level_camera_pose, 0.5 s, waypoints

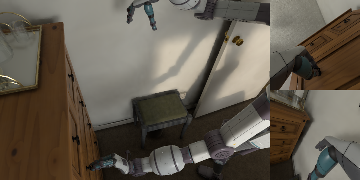R 34 517 884, 0 100 0, -87 0 50, 119, tips 21 -14 152, 30 130 154, 6 130 155. L -195 964 330, -96 -5 -27, -5 100 -2, 0, tips 21 -48 154, 30 -65 155, 6 -67 155. Camera 1063, 0 76 65, 100 0 0
R508629471500600500413500550119t500500500i500500500m500500500 L451741332404495473495600498000t500500500i500500500m500500500

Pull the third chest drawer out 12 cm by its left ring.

L459741334404495473495600499000t503472488i499520491m501510494
